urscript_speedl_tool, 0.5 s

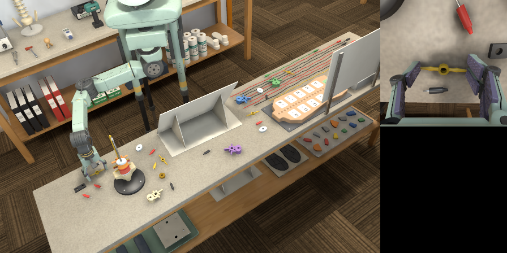R -601 1264 977, 0 100 -1, -84 0 -54, 82. Base. Camera 2039, -8 71 70, 99 11 0

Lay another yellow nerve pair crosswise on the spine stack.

speedl(in_tool([0.012, -0.015, -0.102, 0.00, 0.00, -0.02]), a=5)
rq_move(87)
set_base([0.000, 0.000, 0.000])
